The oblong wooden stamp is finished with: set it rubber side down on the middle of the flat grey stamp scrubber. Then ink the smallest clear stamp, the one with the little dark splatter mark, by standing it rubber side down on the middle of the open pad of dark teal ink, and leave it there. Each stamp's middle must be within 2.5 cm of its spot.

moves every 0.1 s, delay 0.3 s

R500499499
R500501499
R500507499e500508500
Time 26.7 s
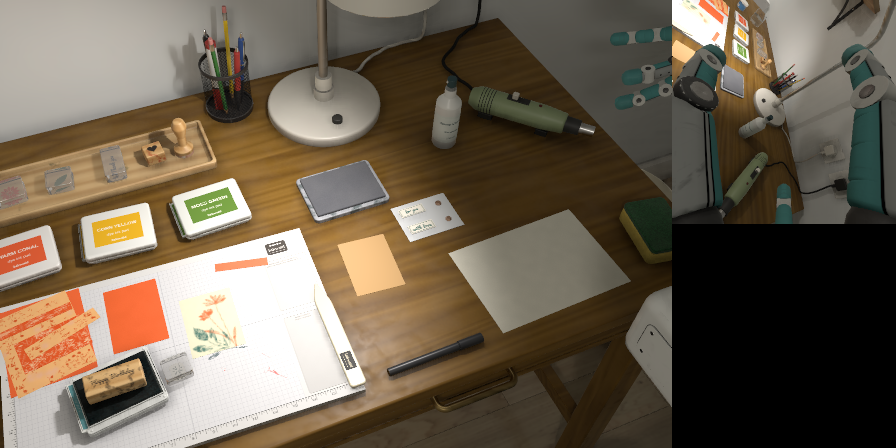C549 R592639450404522517518503598158t500410647i585472647m553573647r447573647l415472647e639534395

R500514499e500516499
R500520499e500521500
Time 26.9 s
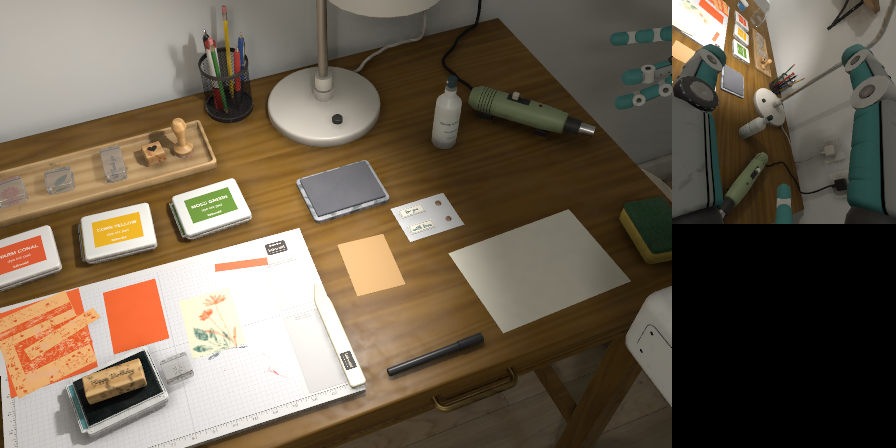C549 R592639450404522517518503598158t500410647i585472647m553573647r447573647l415472647e639534395

R500524499e501524503
R501524499e501524503
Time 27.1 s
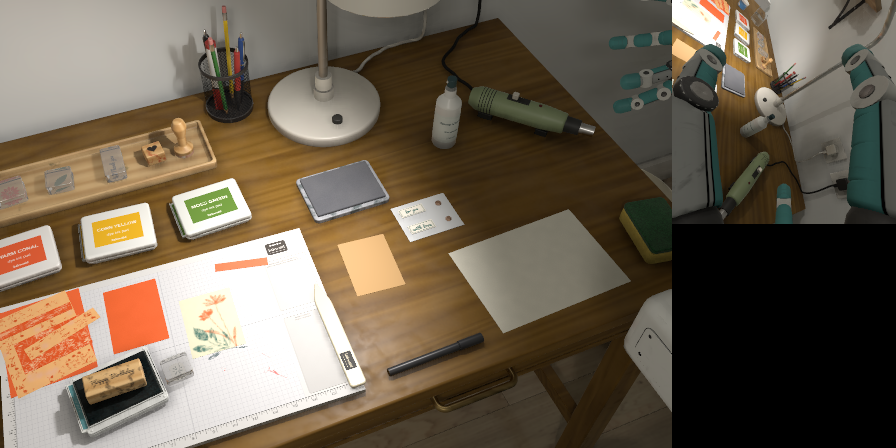C549 R592642450404522517518503598158t500410647i585472647m553573647r447573647l415472647e639538395

R501522499e501522501
R500519498e500520500
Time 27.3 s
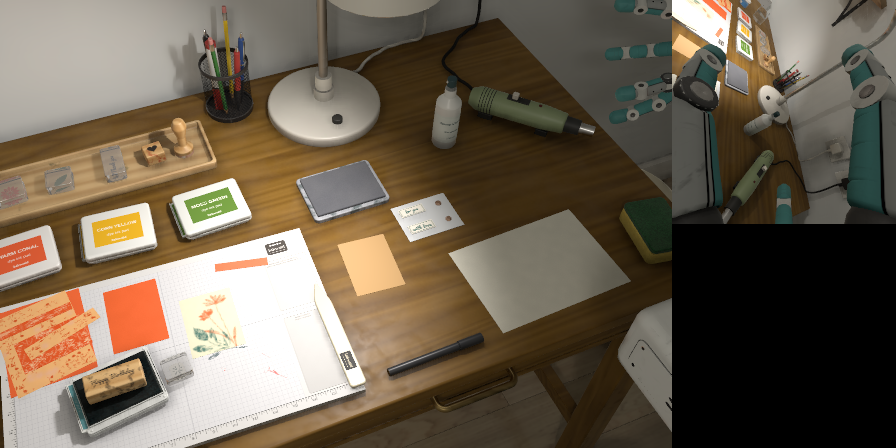C549 R592647450404522517518503598158t500410647i585472647m553573647r447573647l415472647e639540395

R500517499e500519499
R500519499e500520500
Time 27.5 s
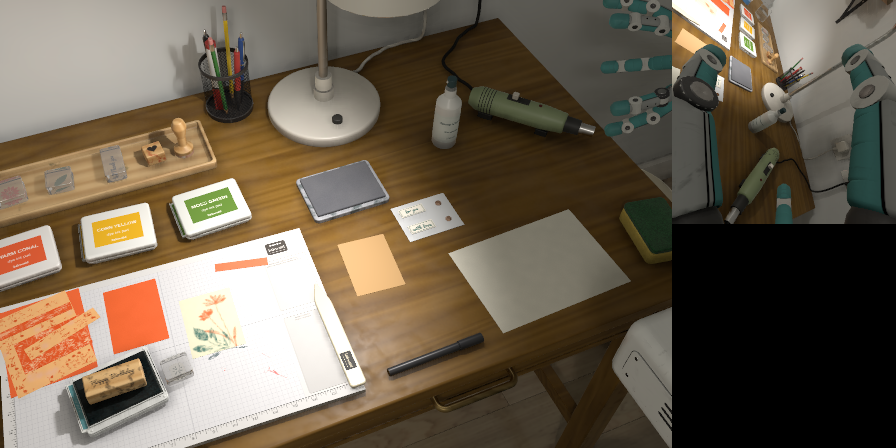C549 R592653450404522517518503598158t500410647i585472647m553573647r447573647l415472647e640548396

R500520499e500520500
R500519499e500520500
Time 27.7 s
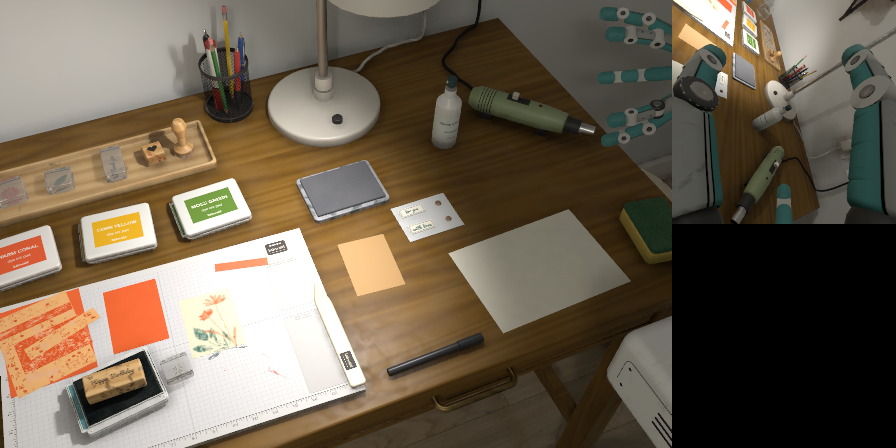C549 R592658450404522517518503598158t500410647i585472647m553573647r447573647l415472647e640552396

R500515499e499517497
R500508499e499511496
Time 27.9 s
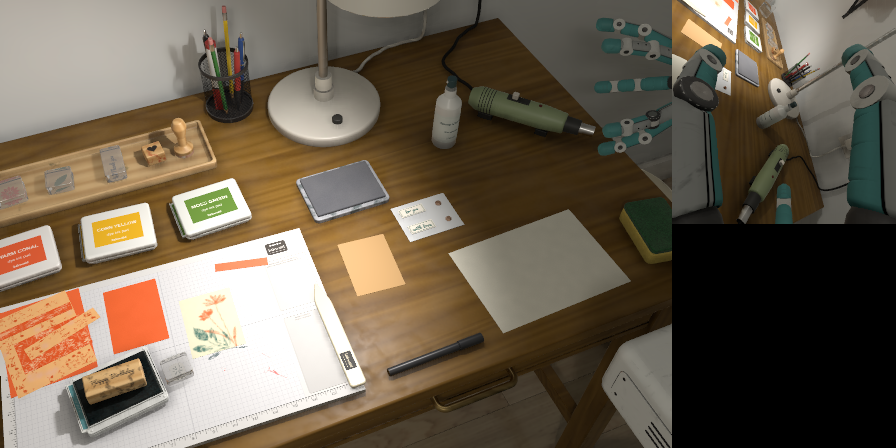C549 R592662450404522517518503598158t500410647i585472647m553573647r447573647l415472647e640557396

Re499504497
hold
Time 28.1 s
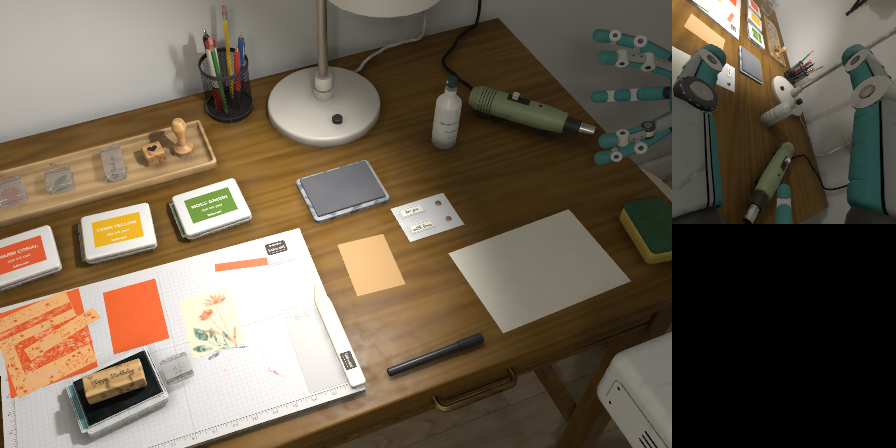C549 R592665450404522517518503598158t500410647i585472647m553573647r447573647l415472647e640559396

hold
R490500493499499498500t500501500i499501500m499499500r501499500l501501500
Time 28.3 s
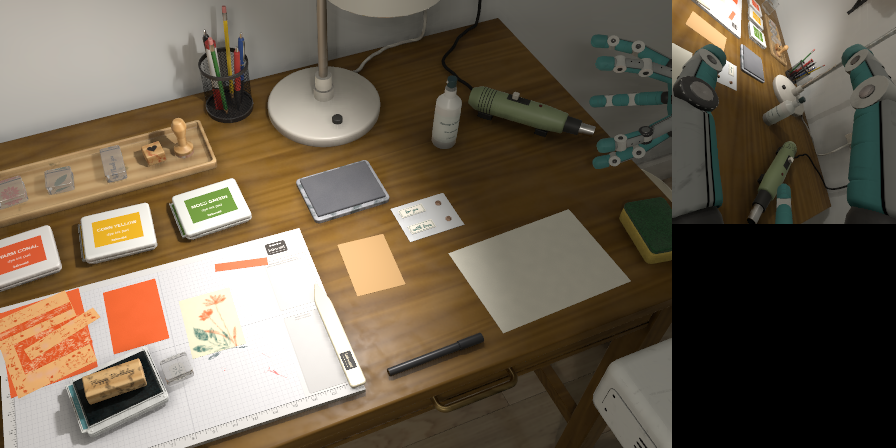C549 R592667450404522517518503598158t500410647i585472647m553573647r447573647l415472647e639562395

R478500487499498497500t500505500i495502500m497496500r503496500l505502500
R466500481498497495500t500508500i492502500m495494500r505494500l508502500
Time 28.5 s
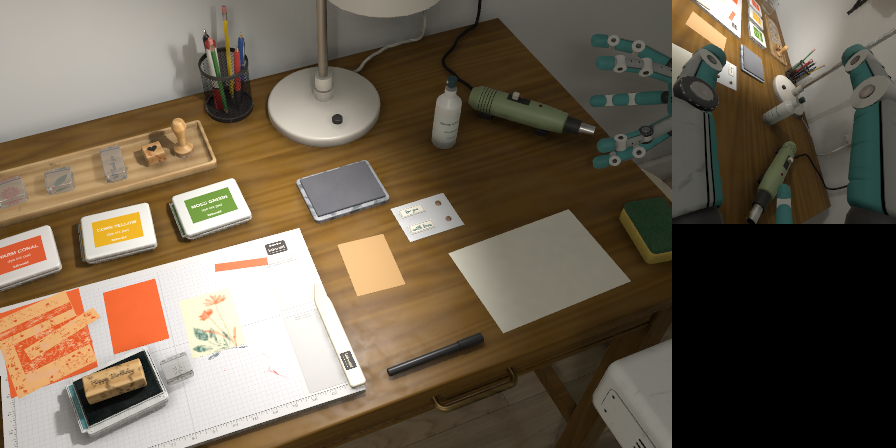C549 R592667450404522517518503598158t500410647i585472647m553573647r447573647l415472647e639562395

R459501476497496494500t500510500i491503500m494492500r506492500l509503500
R456500474497496493500t500510500i490503500m494492500r506492500l510503500
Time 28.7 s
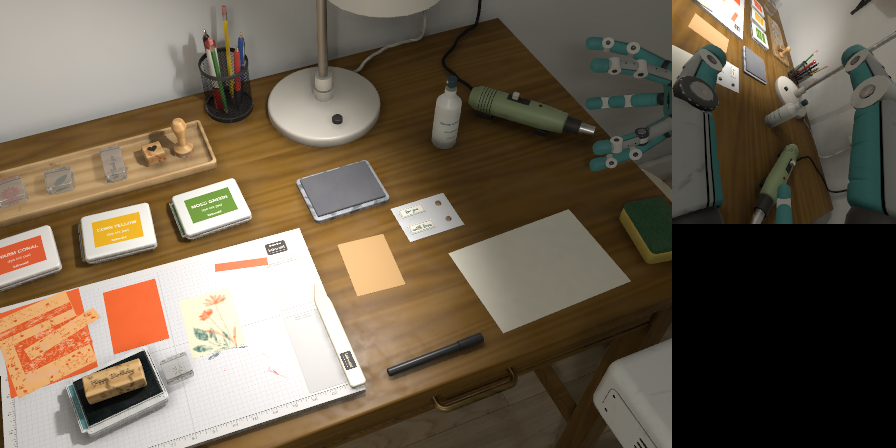C549 R589667448404524516517504598158t500411647i585473647m552572647r448572647l415473647e638561394

R455500474497497493500t500508500i490503500m494491500r506491500l510503500
R455500474498497493500t500506500i490503500m494491500r506491500l510503500
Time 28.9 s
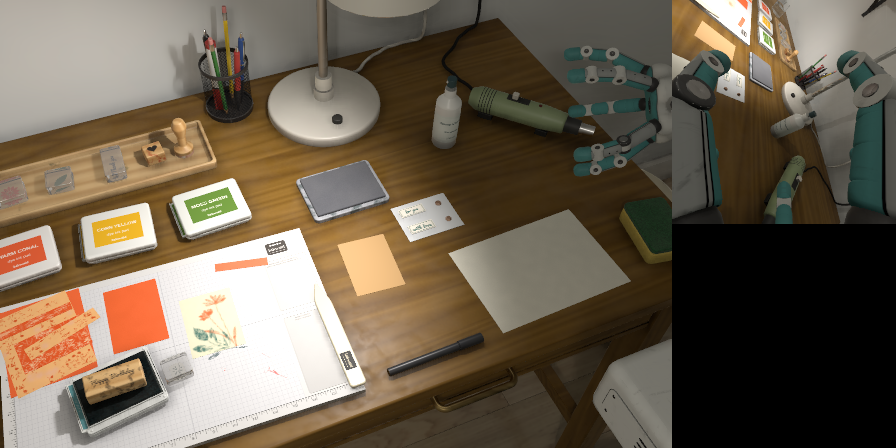C549 R578667442405530512514506599148t500418647i578475647m548566647r452566647l422475647e631557391

R456500473498496493500t500505500i490503500m494491500r506491500l510503500
R456500474498496493500t500506500i490503500m494491500r506491500l510503500
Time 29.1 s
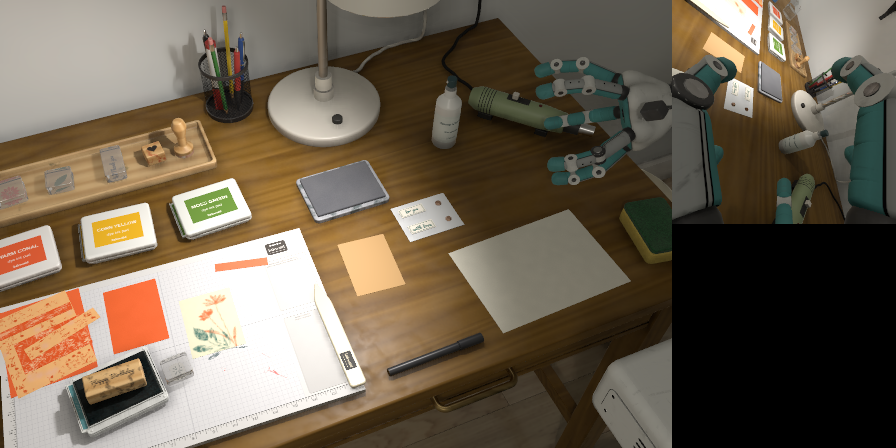C549 R570668438406534510513507599138t500423647i573476647m545562647r455562647l427476647e627555389

R456500474498496493500t500507500i490504500m493491500r507491500l510504500
R455500474498496493500t500508500i490504500m493491500r507491500l511504500
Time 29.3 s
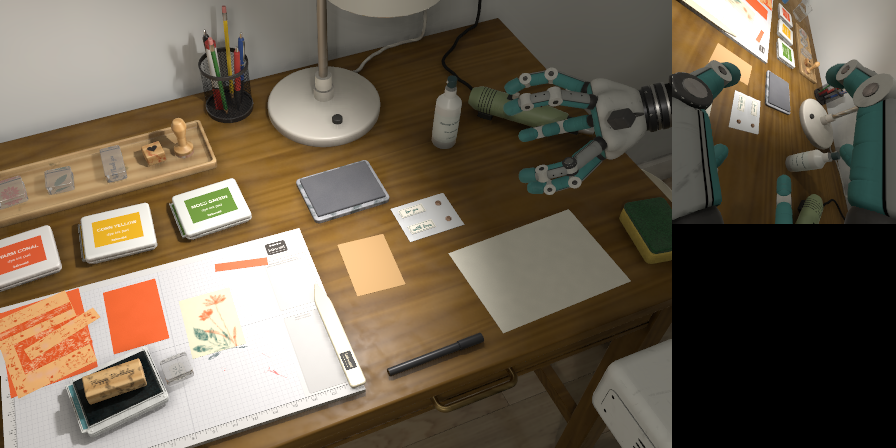C549 R558668431409540506510508599124t500427647i566478647m541556647r459556647l434478647e618551384

R455500474498497493500t500508500i489504500m493491500r507491500l511504500
R456500474498497493500t500508500i496501500m497496500r503496500l504501500
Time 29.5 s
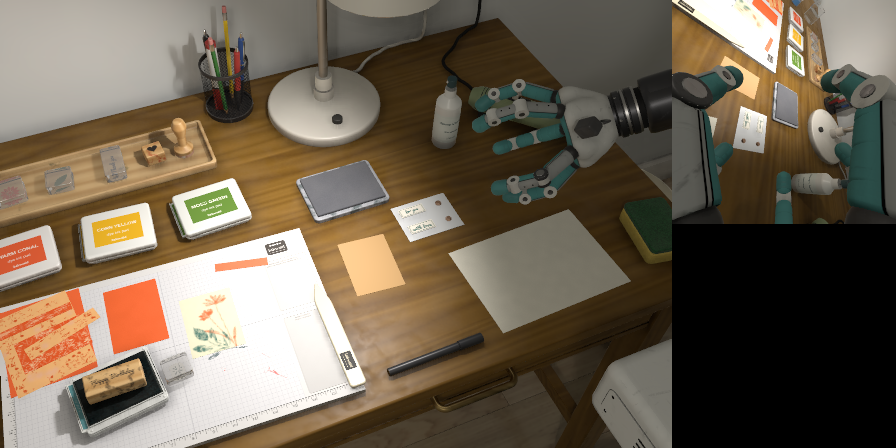C549 R547669425411546502507510599113t500431647i560480647m537551647r463551647l440480647e612549379

R457500474498497494500t500508500i495501500m497496500r503496500l504501500
R456500474499497494500t500508500i496501500l503501500
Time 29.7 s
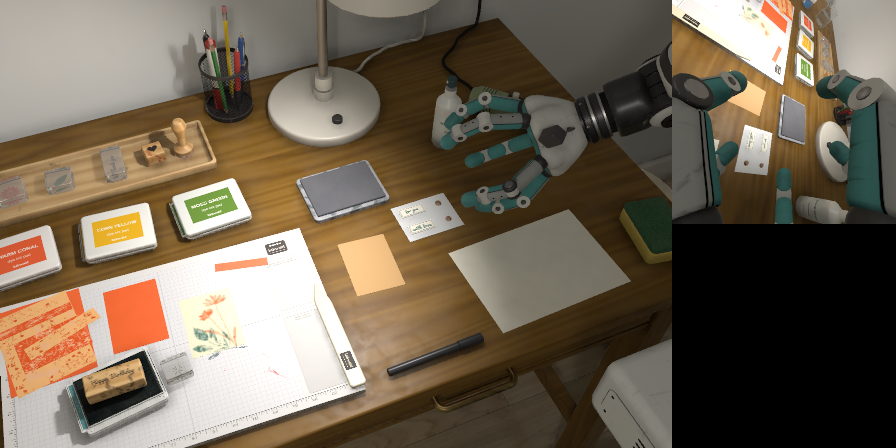C549 R539669421413549500506510599104t500435647i556482647m534547647r466547647l445482647e610548377

R456499474499496493500t500500499i498501499l502501499
R456499474499496493500t500508498i486505497m491488497r509488497l515505497
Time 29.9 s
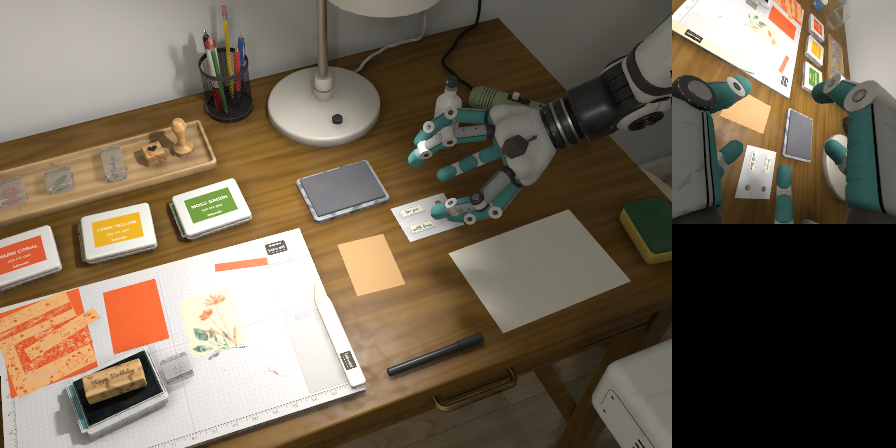C549 R527670414417555496504512599095t500441647i552483647m532544647r468544647l448483647e602547372

R456500475499497493500t500502500i499500500m499499500r501499500l501500500
R456500474499497493500t500502500i499500500m500500499r500500499l501500500
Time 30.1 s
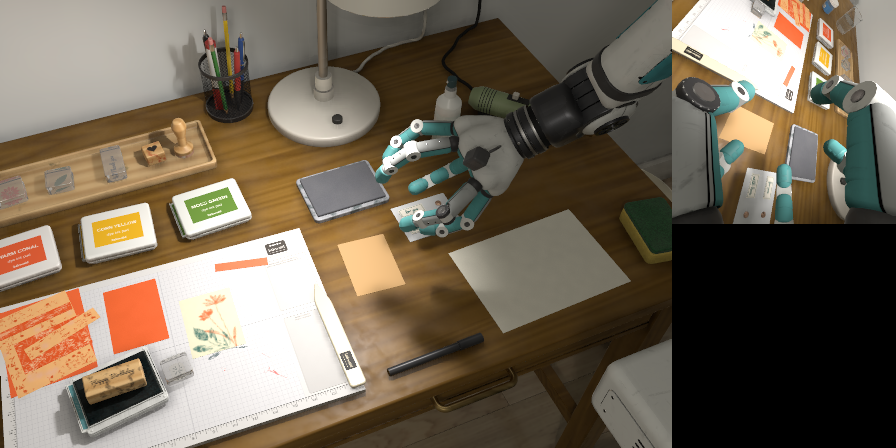C549 R519670410419558494502513599090t500445647i550484647m531542647r469542647l450484647e600546370

R456499474499497493500t500501501i505498501m504505501r496505501l494498501
R456500474500497494500
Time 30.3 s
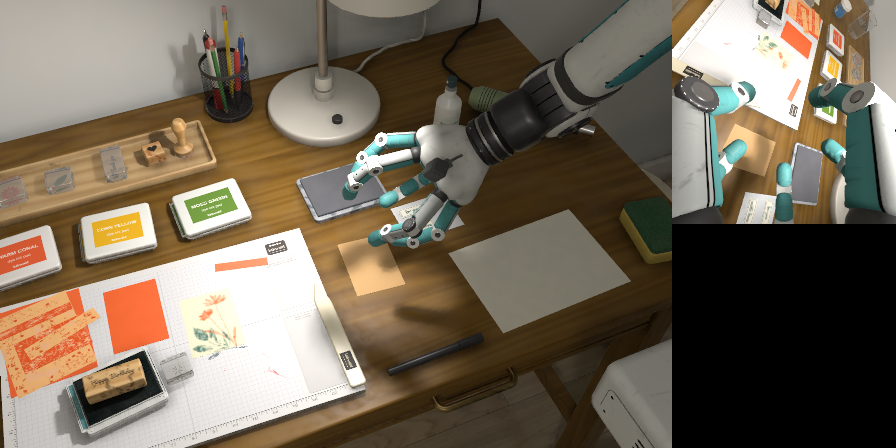C549 R509670404423563492500514599081t500447646i544486646m527537646r473537646l456486646e596546367

R456502474500497495500
R456503474499497495500
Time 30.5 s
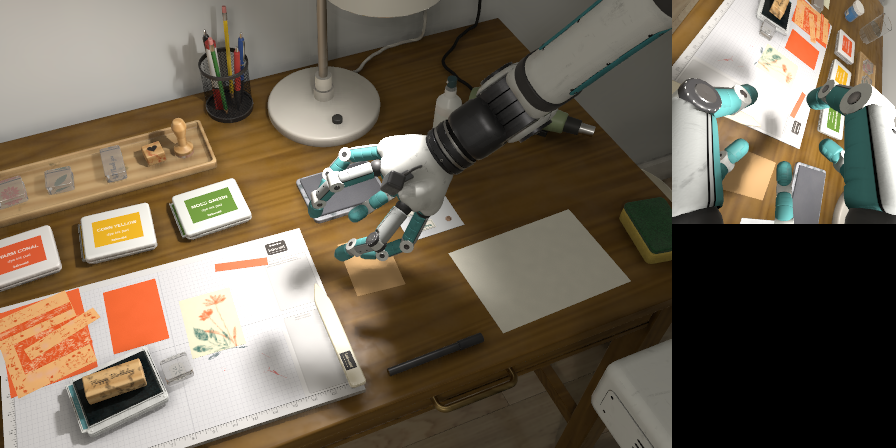C549 R496671397428568489499515599084t500447646i546485646m529540646r471540646l454485646e589547363

R456503475499497495500i501500500
R456504475500497496500
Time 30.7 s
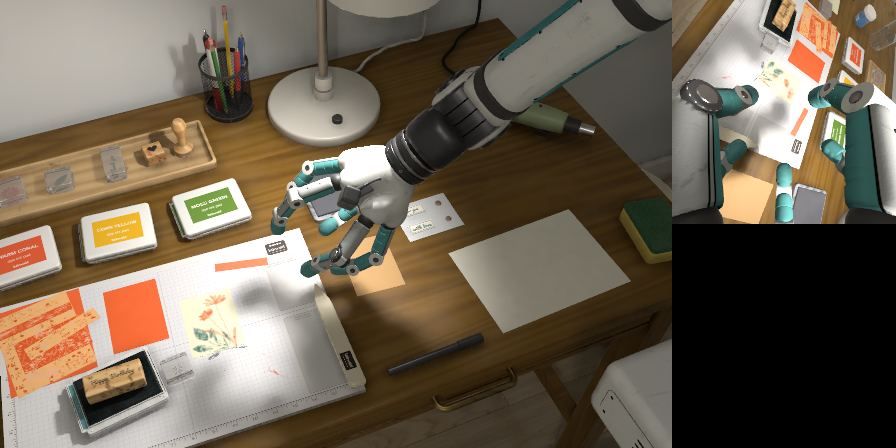C549 R486671391431571487497515599085t500449647i548485646m530541647r470541647l452484646e584549361

R457505474500498497500
R457505474499498497500
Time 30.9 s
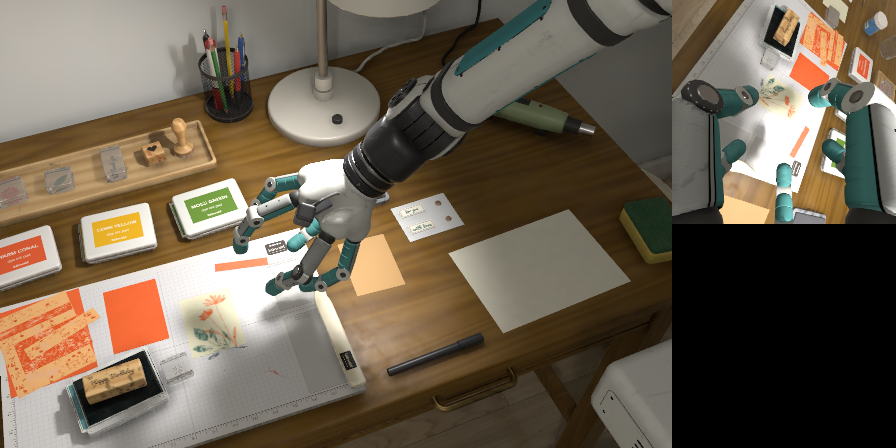C549 R475673386435574485495516599085t500449647i548484646m530541647r470541647l452484646e578552360

R456505475499497498500
R456506475499497498500
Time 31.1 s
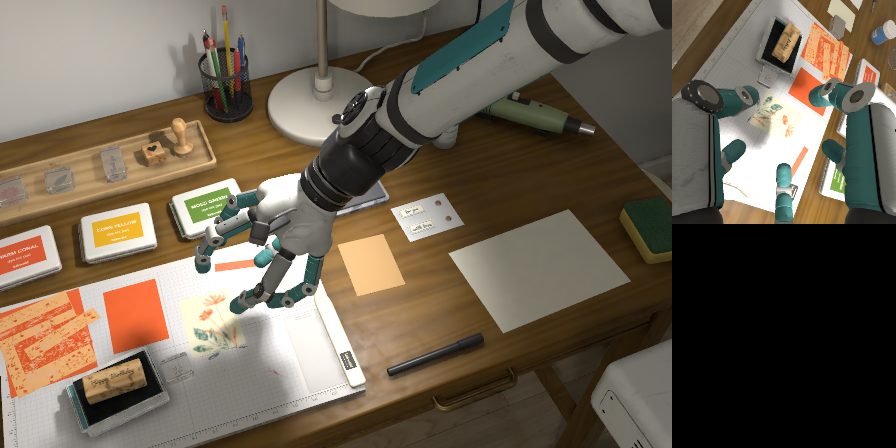C549 R465674380437576484494516599085t500449647i548485646m530541647r470541647l452484646e571556359

R458507475499498498500
R462506477500498498500
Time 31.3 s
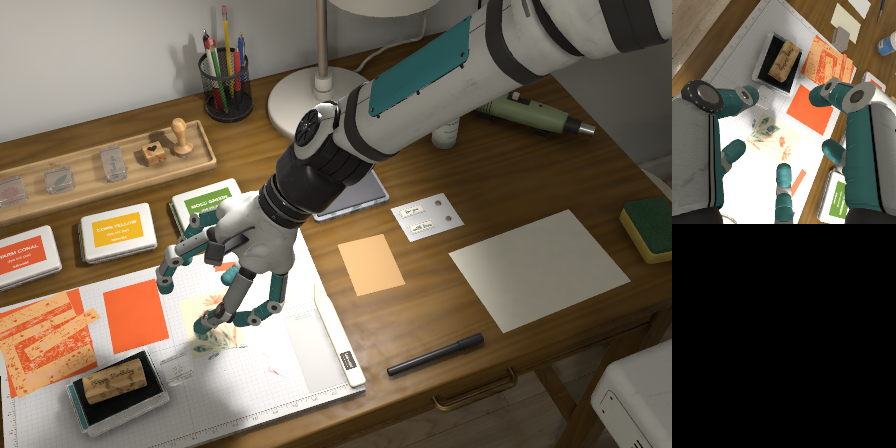C549 R455676375439577482492517598085t500449647i548485646m530541647r470541647l452484646e565560357

R466505480500498499500
R474503484499498500500
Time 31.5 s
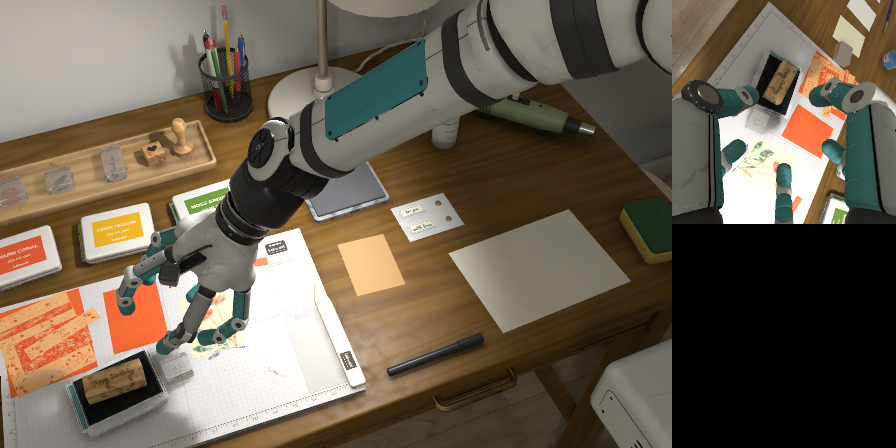C549 R448677371441578480491518598085t500449647i548485646m530541647r470541647l452484646e562563357

R483502489
R492500495500500500500
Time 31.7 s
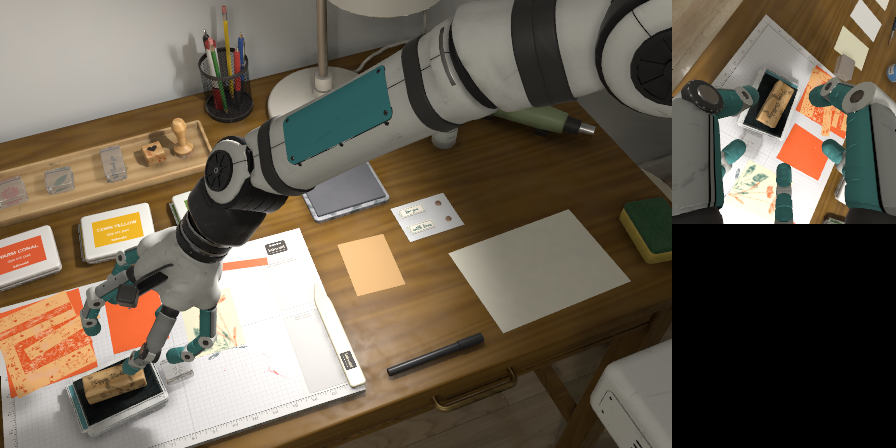C549 R437679365443580479489518598085t500449647i548485646m530541647r470541647l452484646e554571354

hold
hold
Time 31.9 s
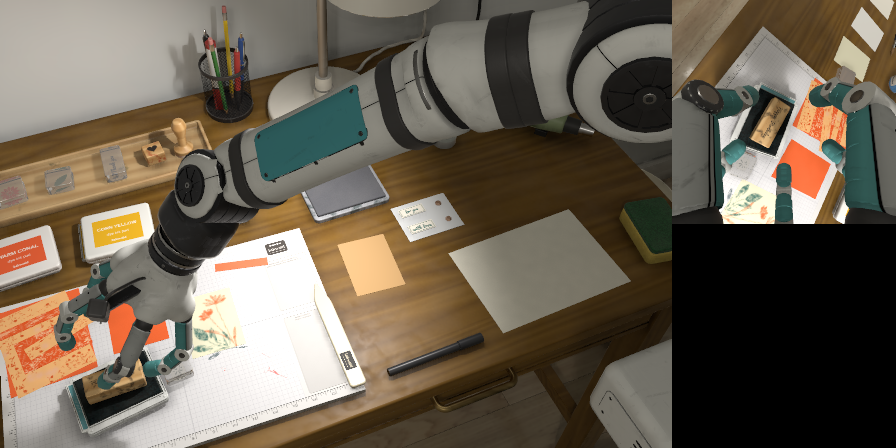C549 R433680362443580478488519598085t500449647i548485646m530541647r470541647l452484646e551574354

hold
hold
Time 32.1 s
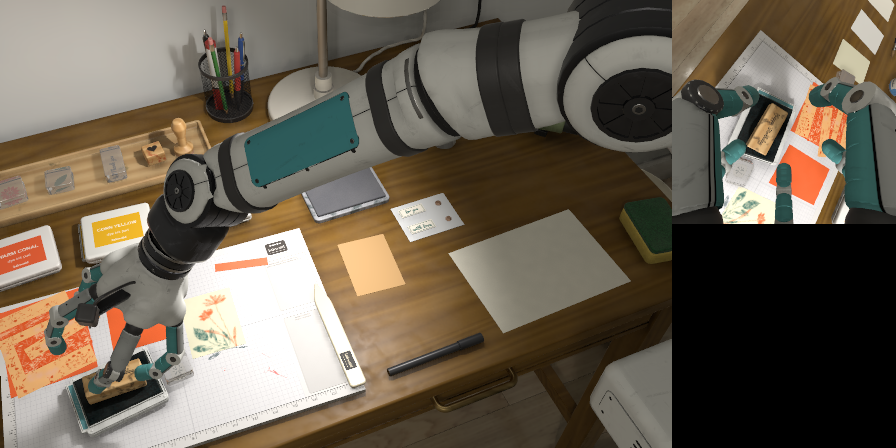C549 R432680362444580478489519598085t500449647i548485646m530541647r470541647l452484646e551575353

hold
R502498499
R503497499
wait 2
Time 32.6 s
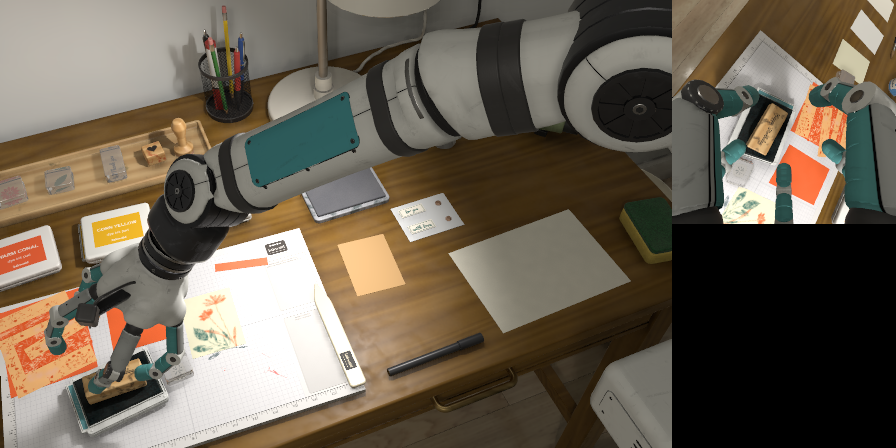C549 R432680362444580478489519598085t500449647i548485646m530541647r470541647l452484646e551575353

hold
R496507497500499500500t500503500i497501500m498498500r502498500l503501500
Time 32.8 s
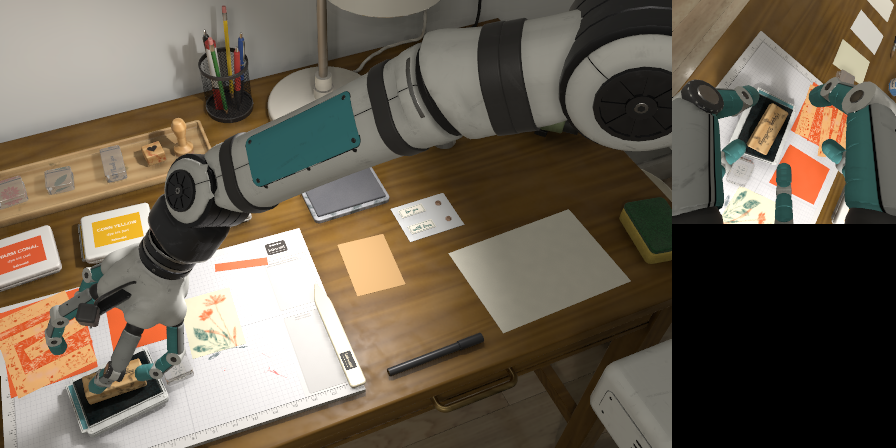C549 R432680362444580478489519598085t500449647i548485646m530541647r470541647l452484646e551574353

R490515495500498500500t500504499i495501499m497496499r503496499l505502499
R487520494t500501500i499500500m499499500r501499500l501500500
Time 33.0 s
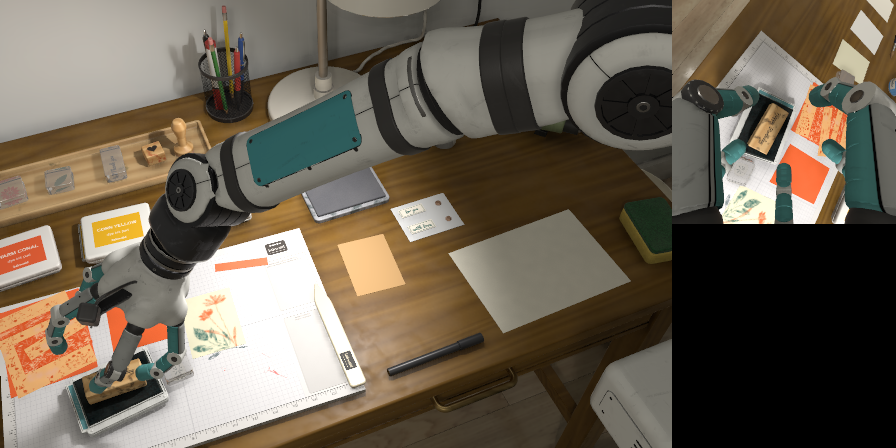C549 R432680362444580478489519598085t500449647i548485646m530541647r470541647l452484646e551574353

R487519494t500502500i499500500m499498500r501498500l501500500
R490515495t500500501m500500501r500500501
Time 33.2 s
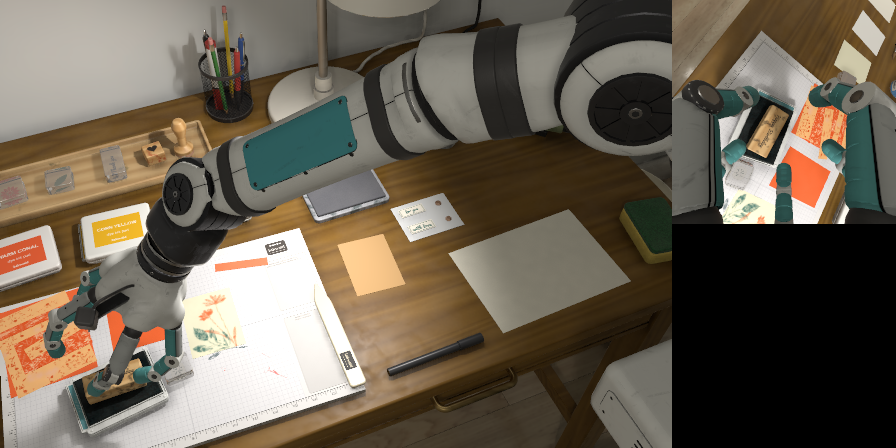C549 R430683361444580477487519597082t500451647i546485646m529540647r471540647l453485646e549578354

R493510497t500502500i499500500m499499500r501499500l501500500
R498505498i498501500m499498500r501498500l502501500
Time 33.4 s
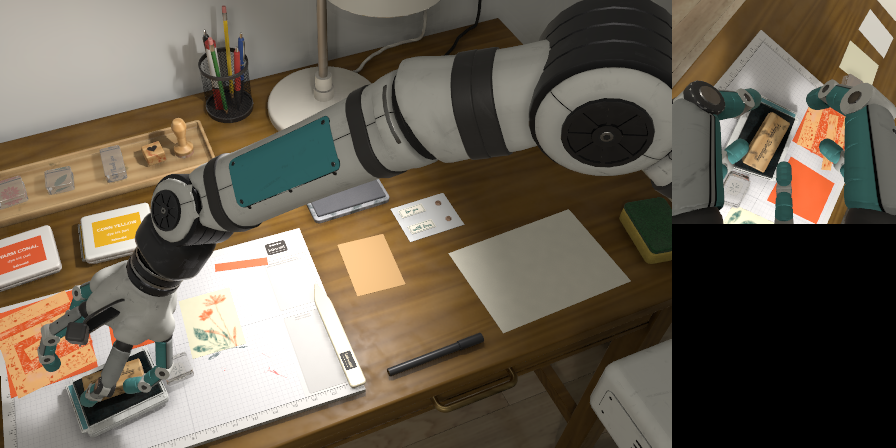C549 R427688360444580477487519597080t500451647i546485646m528539646r472539646l454485646e546583353

R502502499t500504499i495502500m497495499r503495499l505502500
R503500500t500503500i498501500m498498500r502498500l502501500
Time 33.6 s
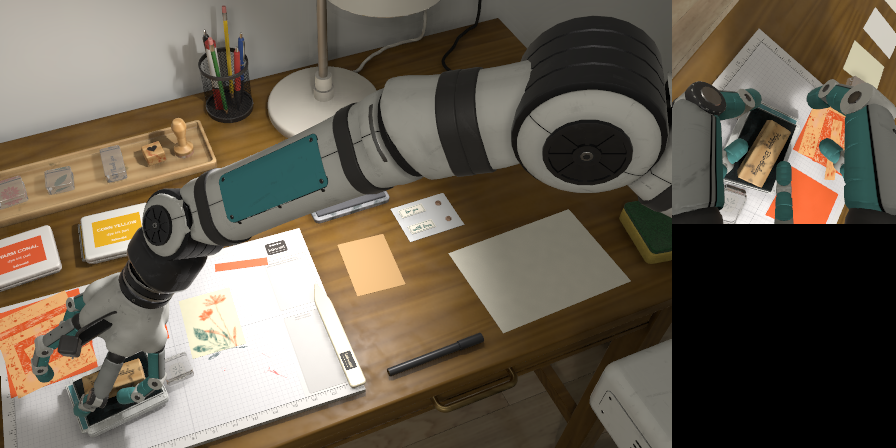C549 R425691359444580477487519597079t500452647i545485646m528538647r472538647l454485646e544586353

R503500501t500505500i496501500m497496500r503496500l504501500
R503500501t500504500i496501500m497497500r503497500l504501500
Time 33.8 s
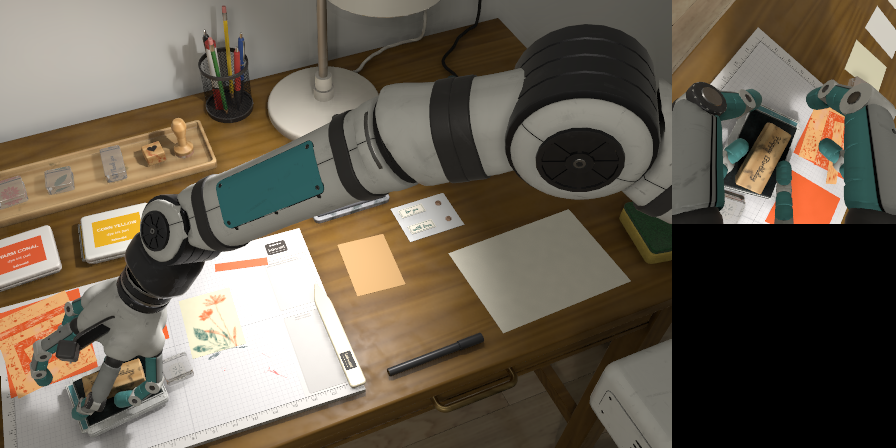C549 R425692359444580477487519597076t500454647i544486646m527537647r473537647l456486646e544586353

R503500500t500505500m497496500r503496500
R503500500t500505500i496501500m497496500r503496500l504501500
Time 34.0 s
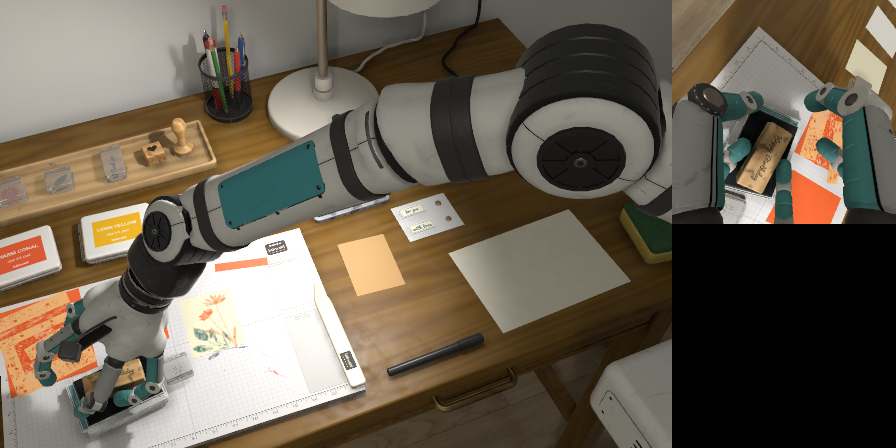C549 R425692359444580477487519597071t500456646i542486646m526535646r474535646l458486646e544586353

R503500501t500505500i496501500m497496500r503496500l504501500
R503500501t500505500m497496500r503496500l504501500
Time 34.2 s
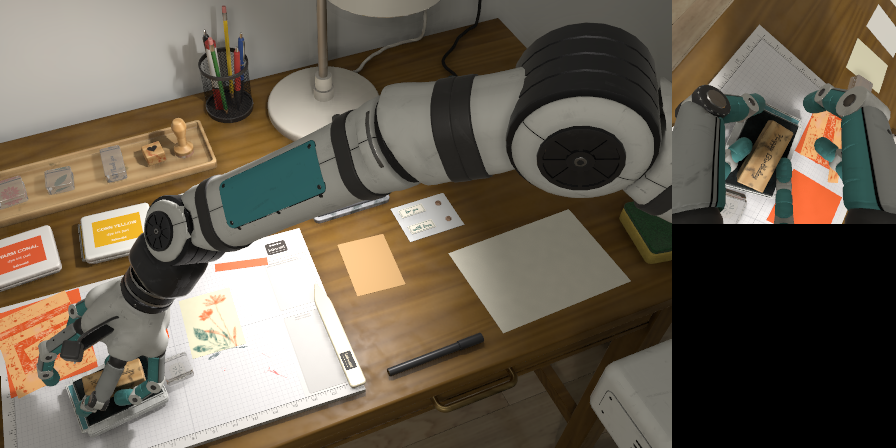C549 R426692359444580477487519597065t500459646i540487646m524533646r476533646l460487646e544586353

R503500500i496501500l504501500
R503499500i496501500r499500500l504502500
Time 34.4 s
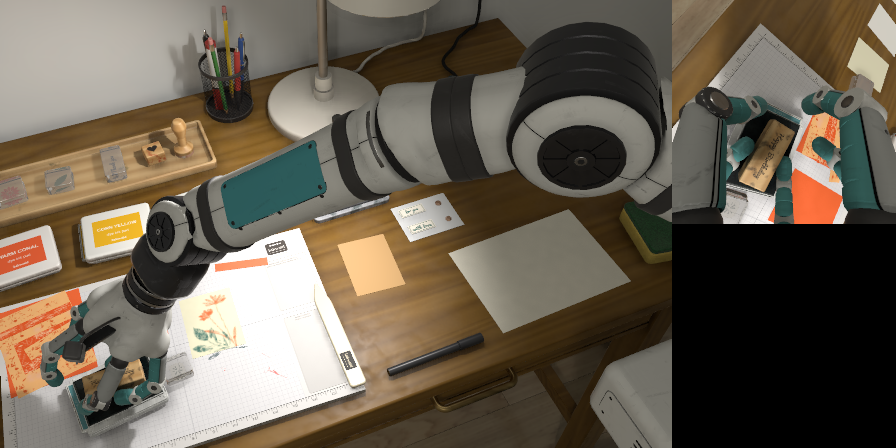C549 R426693360444580477487519597059t500462646i538488646m522531646r478531646l462487646e544586354

R502497500i500501500r500499500l500501500
R501493500t500502499i498501499m498497499r502496499l503502499
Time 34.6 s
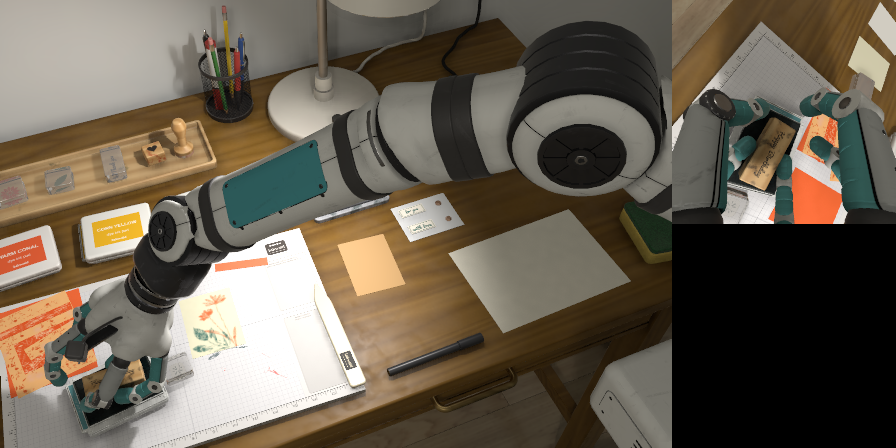C549 R426693360444580477487519597054t500465646i536488646m521529646r480529647l464488646e544586354

R501488499i498501499
R502485499t500503499i497501499m498496499r503495498l504502499
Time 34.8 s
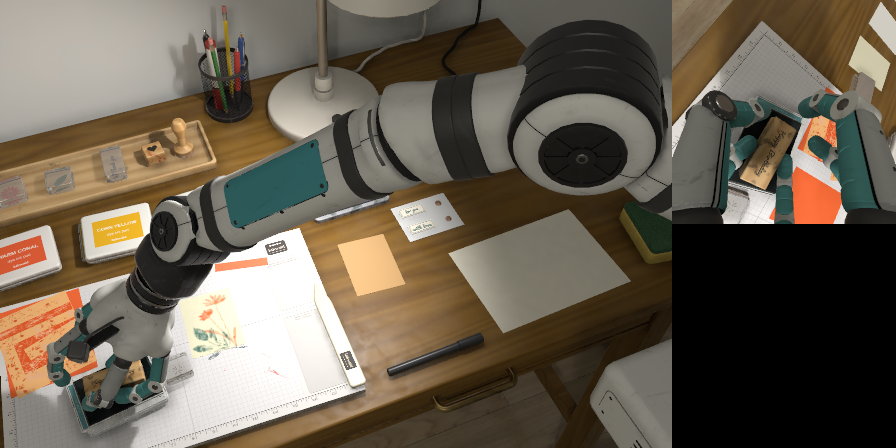C549 R427693360444580477487519597054t500466646i534489646m520528646r479530647l465488646e544586354

R502485499500499500500
R501489500r501496499
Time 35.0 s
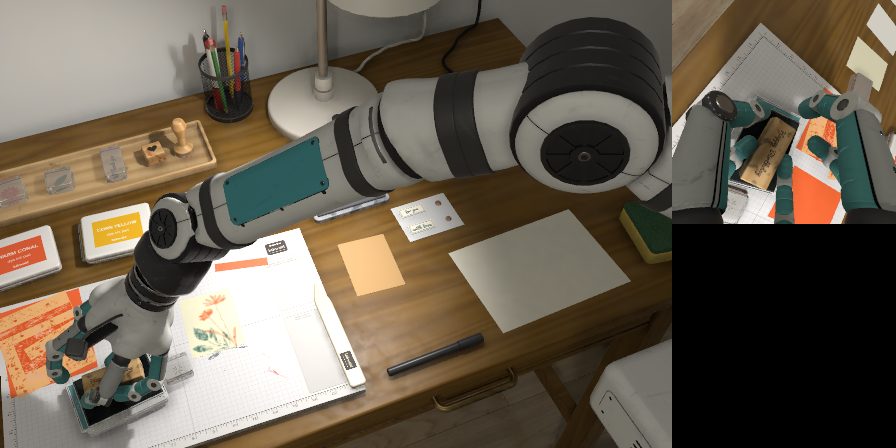C549 R426690360444580477487519597051t500467646i533489645m519526646r481529646l466488646e545584353

hold
Rt500497501i501500501m502503501r497500501l501502500
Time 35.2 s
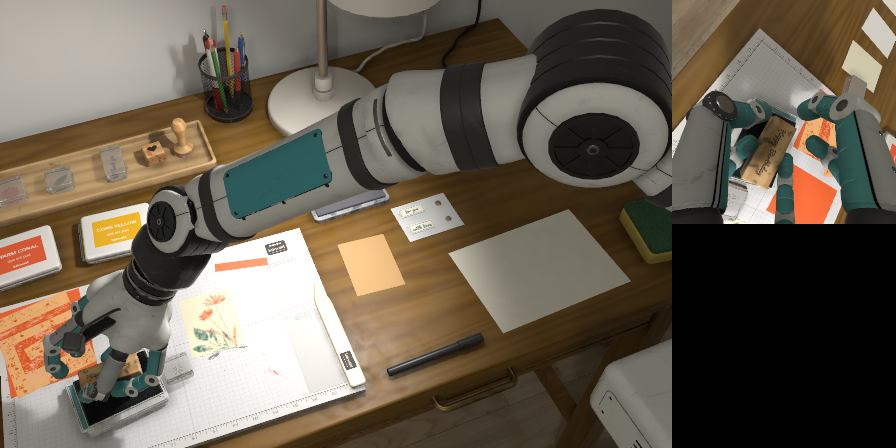C549 R427688360444580477487519597048t500468645i532490645m518525645r482528646l466488646e545583353

Rl501503500
Rt500498501r496500501l501503501
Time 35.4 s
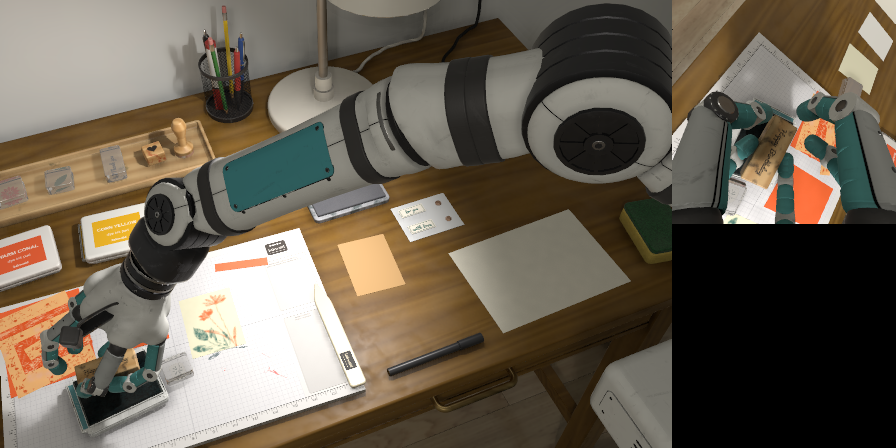C549 R426686360444580477486519597046t500469645i532490645m518524645r482527646l467487646e546582353

Ri500500501l502504501
Rr498498500
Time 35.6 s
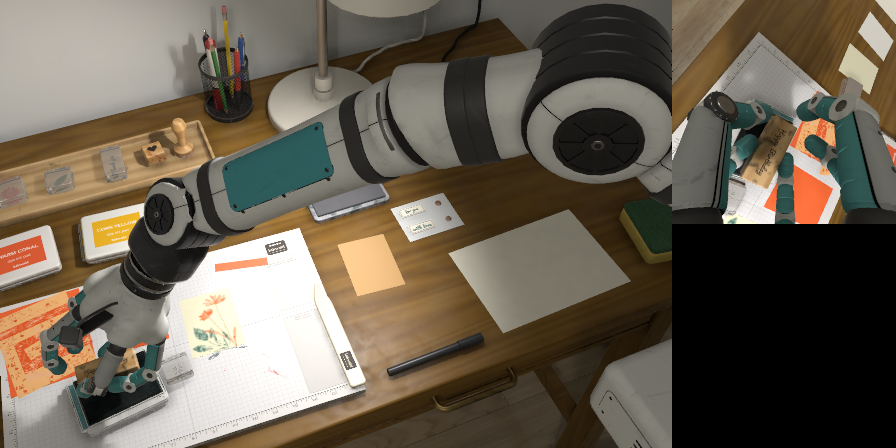C549 R426686360444580477486519597050t500467646i532490646m519526646r481529647l467488646e546582353

R503499500r499497500
R512499506500502500500l503503499
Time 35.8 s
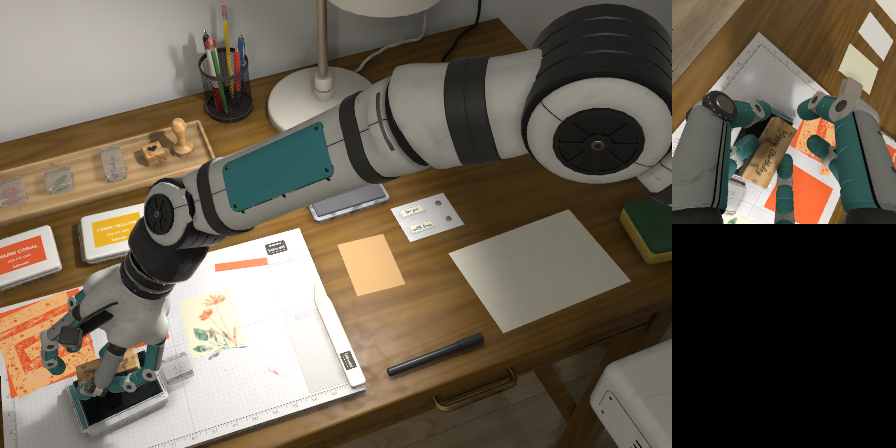C549 R426686360444580477486519597053t500466646i533490646m520527646r479530647l466488647e546582353

R521499513500504500500r500496499
R531499519500506500500r500495499l503504498
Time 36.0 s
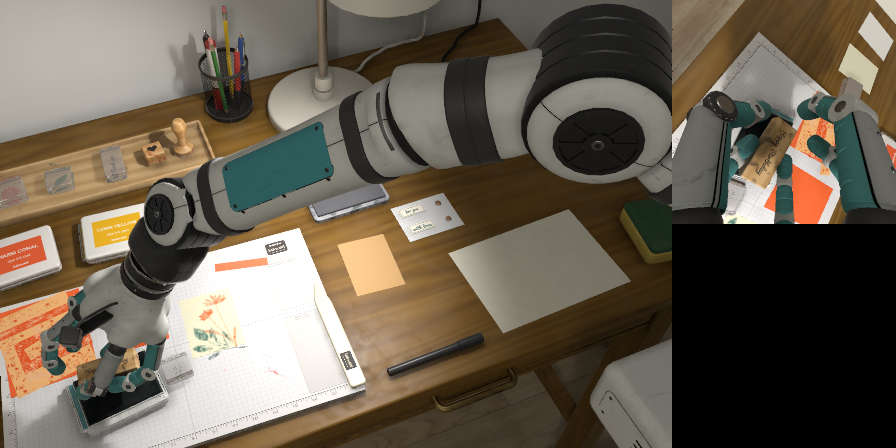C549 R427687360444580477486519597053t500466646i533490647m520527646r479530647l467489648e546582353

R539501524501508499500
R542501527501508499500r500494499
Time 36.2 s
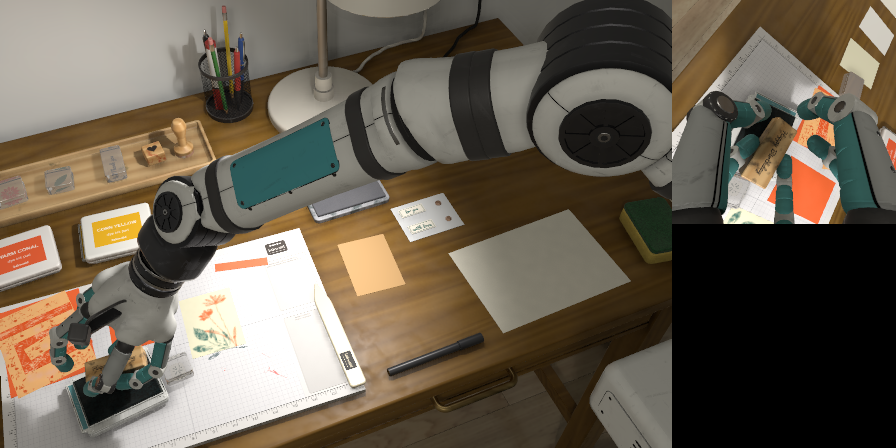C549 R431687363444580478489519598053t500466646i533490647m520527646r479530648l467489648e548579354

R542501528500508499500l502504498
R542501530500509499500r501494498
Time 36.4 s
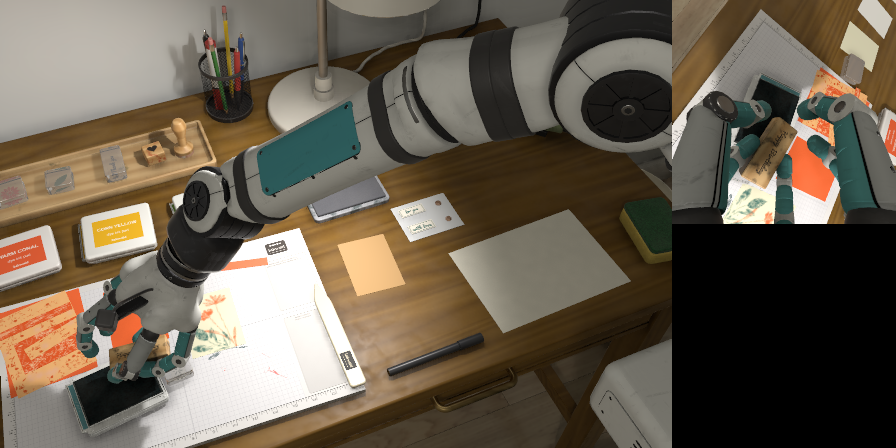C549 R437687367443580481494519598053t500466646i532490647m520527646r479530647l468489647e550576355

R541501531500509499500r501493498
R540501532500510498500
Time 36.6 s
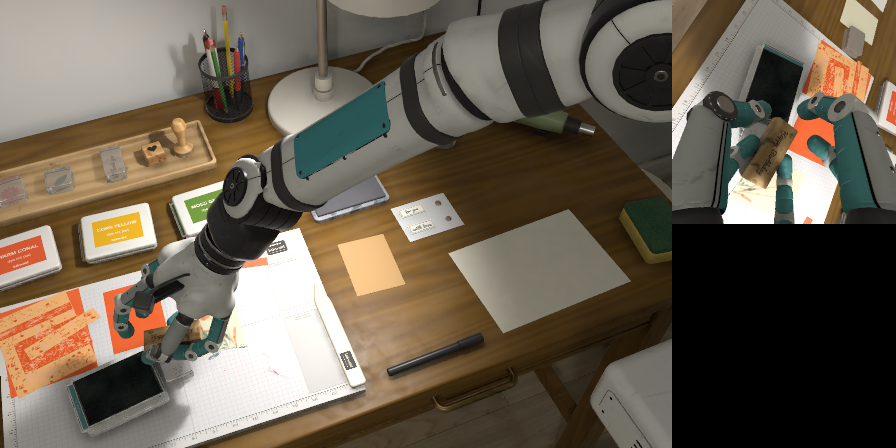C549 R449688375442580486502518598053t500466646i532490647m520527646r479529647l468489647e557569358

R538500533501510498500
R536500535501510499500
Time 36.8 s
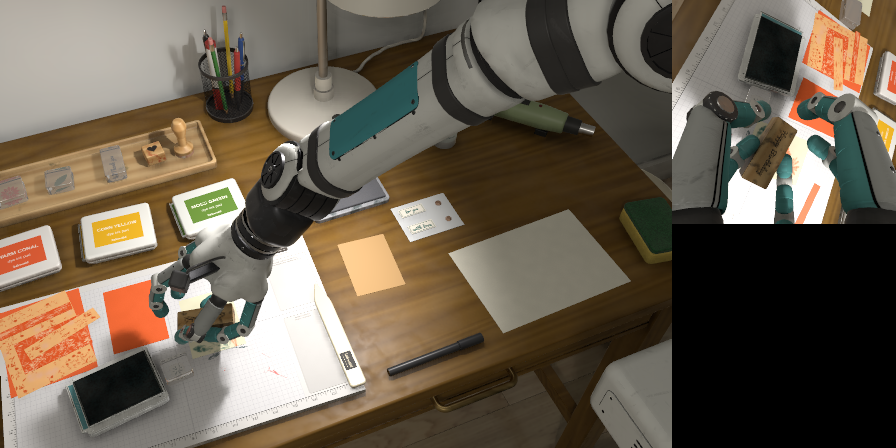C549 R458688382441580490509519598052t500466646i532490647m520527646r480529647l467489646e561565360

R535500537500511500500r500493498l503505499
R532500538500511500500
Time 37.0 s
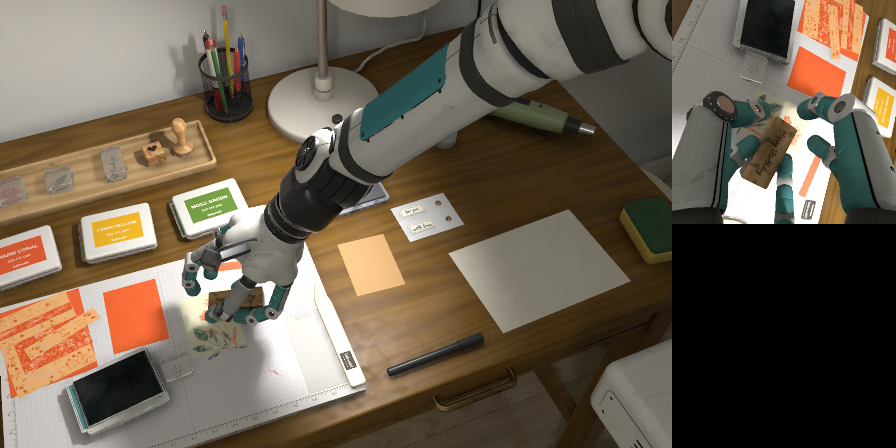C549 R466688389442581495517518597052t500466646i532490647m520527646r480529647l467488646e565562362

R530500540500511499500
R527501542500511499500l503506499
